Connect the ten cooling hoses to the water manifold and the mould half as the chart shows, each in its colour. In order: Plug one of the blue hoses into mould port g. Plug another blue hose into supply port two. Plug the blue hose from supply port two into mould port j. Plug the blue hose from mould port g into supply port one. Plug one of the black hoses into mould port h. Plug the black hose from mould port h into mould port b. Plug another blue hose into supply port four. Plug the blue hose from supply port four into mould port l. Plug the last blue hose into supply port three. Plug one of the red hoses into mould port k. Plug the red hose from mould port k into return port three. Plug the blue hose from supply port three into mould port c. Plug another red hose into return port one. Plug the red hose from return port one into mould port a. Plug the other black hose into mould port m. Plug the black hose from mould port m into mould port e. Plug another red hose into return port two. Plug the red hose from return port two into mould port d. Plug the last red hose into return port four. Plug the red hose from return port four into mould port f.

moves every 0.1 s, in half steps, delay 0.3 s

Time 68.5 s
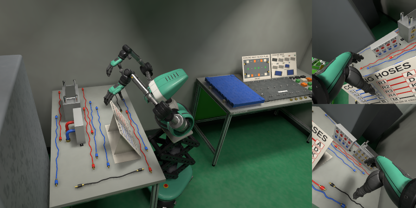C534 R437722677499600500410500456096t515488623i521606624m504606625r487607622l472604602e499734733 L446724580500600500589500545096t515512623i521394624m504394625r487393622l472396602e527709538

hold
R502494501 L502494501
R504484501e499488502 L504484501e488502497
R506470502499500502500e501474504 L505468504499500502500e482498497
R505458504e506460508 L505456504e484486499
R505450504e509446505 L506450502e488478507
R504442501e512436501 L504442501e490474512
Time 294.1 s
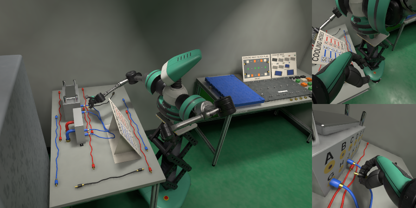C534 R384792658465593506469483594013t515532624i524560626m506562625r490543556l478542551e470735688 L544739500541591503527491404029t515475624i524431625m507432625r490460566l479461560e603666495

R468510487500506504500
R458514482498508504500
R454512481498508504500t502515495i498492497m500493497
R462508484t503517495i498491497m500492497
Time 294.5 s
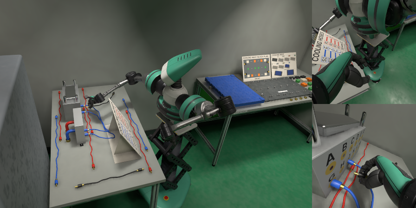C534 R381793657464593506471482594013t515532624i524560626m506562625r490543556l478542551e469739685 L545739500541591503527491404029t515475624i524431625m507432625r490460566l479461560e603666495

R472504487t503519493i498490496m499491496
R483498494500500502500m499491496
R490498497t502513496i499493498m500494498
hold
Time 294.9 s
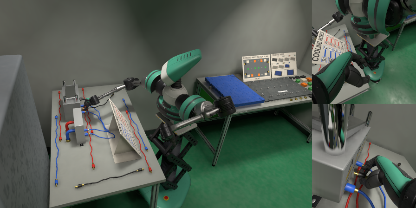C534 R373796654463593507475483595013t515532624i524560626m506562625r490543556l478542551e466746677 L544739500541591503527491404029t515475624i524431625m507432625r490460566l479461560e603666495

R498500498
hold
hold
R494500497500506502500t503516495i498491497m499492496
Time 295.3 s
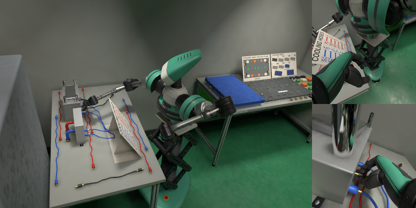C534 R372795654462592507475483595013t515532624i524560626m507562625r490543556l478542551e465746676 L545739500541591503527491404029t515475624i524431625m507432625r490460566l479461560e603666495

R487500495500510502500t503517494i498490496m499491496
R485500494500508500500t504520493i498489496m499490495
R487500493500506500500t506523492i498489496m499489495
R489500495500502500500t507526490i498488495m499488494
R494500497500498500500
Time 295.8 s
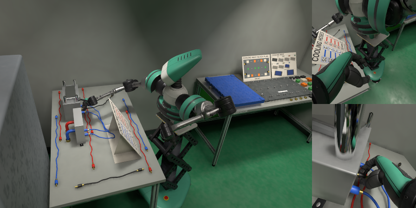C534 R371795654462592509480482596013t513532624i524559625m506562625r490543556l478542551e464748673 L545739500541591503527491404029t515475624i524431625m507432625r490460566l479461560e603666495

hold
Ri498488496m500488495
hold
hold
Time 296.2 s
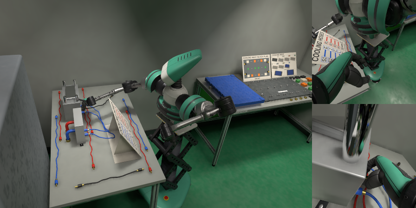C534 R370795653463592509480482596012t513533624i524559625m505561625r490543556l478542551e463748671 L545739500541591503527491404029t515475624i524431625m507432625r490460566l479461560e603666495

R498500498t503513496i499494498m500494497
R500500500498500500500t500499500i500500499m499500500
R504502502492504503500i500501500m500501500
R509502505487510507500t500498500i500501500m500501500
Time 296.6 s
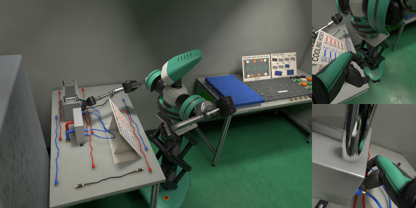C534 R370795653463592509480482596012t513533624i524559625m506562625r490543556l478542551e463748672 L545739500541591503527491404029t515475624i524431625m507432625r490460566l479461560e603666495

R513504507481518510500t500499500i500502500m500502500
R517502510475522513500t500498500i500502500m500502500
R519504512473524515500t500497500i500503500m500503500
R519502510475524515500i500504500m500501500r500499501l500500501
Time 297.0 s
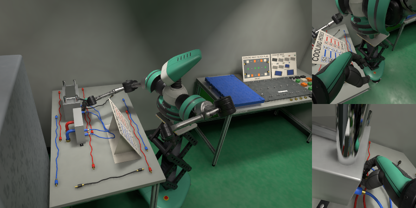C534 R371796653459591505485488598017t513530624i524561625m506564625r490543556l478542551e465748674 L544739500541591503527491404029t515475624i524431625m507432625r490460566l479461560e603666495

R517504508477526515500e514496521
R515504508478526517500t501499500r500498503l501498503
R513504507483520514500i499501500r500498506l500499503
R511504505487514509500t502500500l500498505
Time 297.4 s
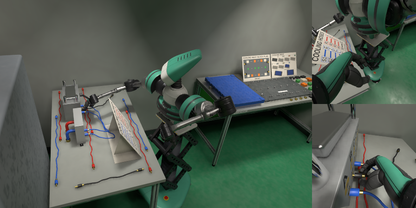C534 R375796655449586496505507600023t513527624i524565625m506566625r490542557l478542552e468748678 L545739500541591503527491404029t515475624i524431625m507432625r490460566l479461560e603666495

R506500503492508505500m500501500l500499504
Rr500500502l501499504
Rr500500502l501500502
Rr500500502
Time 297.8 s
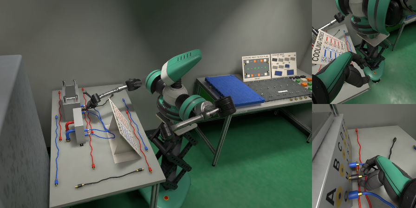C534 R376797656441581495515517597024t515527624i523566625m506566625r490540563l478539557e470748681 L545739500541591503527491404029t515475624i524431625m507432625r490460566l479461560e603666495

Rt500503500i500498500m501498500r500500502l500500501
Rt500505500i500495500m501496500
Rt500505500m500495500
Rt500504500i500495500m500495500
Rt500499500i500495500m500495500
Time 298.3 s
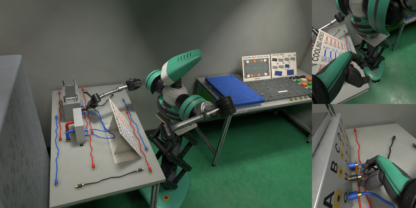C534 R376797656441581495515517597022t515528624i523565625m506565625r490540565l479539559e470748681 L544739500541591503527491404029t515475624i524431625m507432625r490460566l479461560e603666495

Rt500499500i500495500m500495500
R500500500i500495500m500495500
Ri500495500m500495500
Ri500495500m500494500
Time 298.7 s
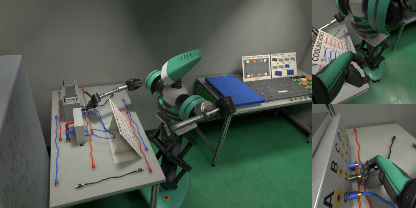C534 R377797656442581495515517597013t515530625i524559625m507559625r490540566l478539559e470748681 L544739500541591503527491404029t515475624i524431625m507432625r490460566l479461560e603666495

Ri500494500m500494500
Ri500494499m500493499
Ri500494499m500492499
Rt501509499i499497499m499496498
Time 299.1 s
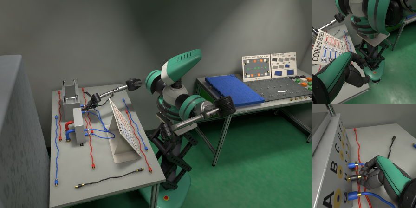C534 R377797656442581495515517597009t515529625i524553626m507555626r490540566l478539560e470748681 L545739500541591503527491404029t515475624i524431625m507432625r490460566l479461560e603666495

Rt501515496i498495498m499494496r500500498l500500498
Rt502521494i497493497m498492495r500500497l501500497
hold
Rt502514496i499495498m499493497r500500497l501501497
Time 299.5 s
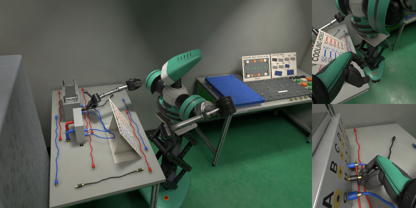C534 R377797656441581494515517597006t514529625i524549625m507551626r490540566l478539559e470748681 L545739500541591503527491404029t515475624i524431625m507432625r490460566l479461560e603666495

Rt502511498i499497499m501496498r500500497
Rl500500498
R494502497m500495498r500501497l500500498
R485502494i499496498
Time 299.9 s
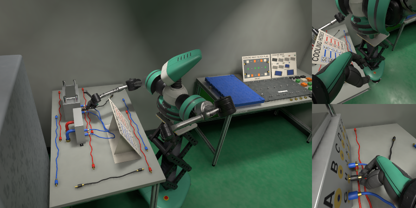C534 R376797656441581494515518597004t514530625i524548625m505550626r490540562l479540556e470748681 L545739500541591503527491404029t515475624i524431625m507432625r490460566l479461560e603666495

R481502492t502512497i499495498m499494497
R479502490t503513497i499494498m499493497r500501499l500501499
R479504490t504514497i498494498r500501498l500501498
R477502490500500502500t505515496i498493497m499491496
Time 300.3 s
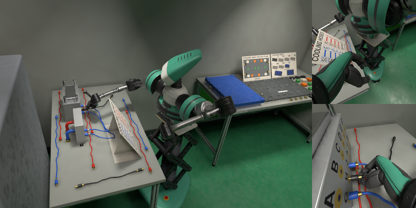C534 R376797656442581495515517597004t512531625i524549625m507551626r490541559l479540553e470749679 L545739500541591503527491404029t515475624i524431625m507432625r490460566l479461560e603666495

R479500488t505516496i497492497r499501498l500501499
R481498488t506516495i497490496m499489495l500501499
R483496490t506516495
R481496494r500501500
